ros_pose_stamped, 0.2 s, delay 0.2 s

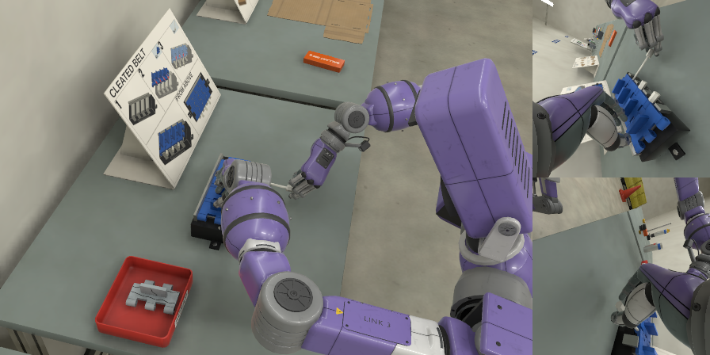R 501 -244 869, 57 6 -82, -11 99 0, 14, tips 15 26 125, 15 67 125, 6 44 74, -10 41 66. L 637 -93 932, 50 6 -87, -10 99 1, 23, tips 16 -28 124, 24 -65 125, 6 -66 126, -10 -40 66. Base. Camera 322 687 1818, 19 -69 -70, -94 -33 7
right_pose: {position: {x: 0.5013, y: -0.2435, z: 0.8693}, orientation: {x: -0.052, y: 0.953, z: 0.017, w: 0.299}}
right_gripper: {position: 0.0144}
right_thumb: {thumb_x: 0.0152, thumb_y: 0.0260, thumb_z: 0.1248}
right_index: {index_x: 0.0150, index_y: 0.0673, index_z: 0.1251}
right_middle: {middle_x: 0.0062, middle_y: 0.0436, middle_z: 0.0742}
right_ring: {ring_x: -0.0100, ring_y: 0.0406, ring_z: 0.0661}
left_pose: {position: {x: 0.6370, y: -0.0933, z: 0.9320}, orientation: {x: -0.049, y: 0.965, z: 0.016, w: 0.258}}
left_gripper: {position: 0.0226}
left_thumb: {thumb_x: 0.0156, thumb_y: -0.0276, thumb_z: 0.1239}
left_index: {index_x: 0.0237, index_y: -0.0649, index_z: 0.1249}
left_middle: {middle_x: 0.0060, middle_y: -0.0656, middle_z: 0.1256}
left_ring: {ring_x: -0.0097, ring_y: -0.0396, ring_z: 0.0664}
base: {forward: 0.0000, left: 0.0000, turn_left: 0.000}

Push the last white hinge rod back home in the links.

right_pose: {position: {x: 0.5018, y: -0.2435, z: 0.8698}, orientation: {x: -0.052, y: 0.953, z: 0.017, w: 0.299}}
right_gripper: {position: 0.0096}
right_thumb: {thumb_x: 0.0152, thumb_y: 0.0330, thumb_z: 0.1238}
right_index: {index_x: 0.0150, index_y: 0.0633, index_z: 0.1251}
right_middle: {middle_x: 0.0057, middle_y: 0.0436, middle_z: 0.0736}
right_ring: {ring_x: -0.0100, ring_y: 0.0406, ring_z: 0.0662}
left_gripper: {position: 0.0224}
left_thumb: {thumb_x: 0.0156, thumb_y: -0.0281, thumb_z: 0.1239}
left_index: {index_x: 0.0238, index_y: -0.0650, index_z: 0.1249}
left_ring: {ring_x: -0.0097, ring_y: -0.0391, ring_z: 0.0664}
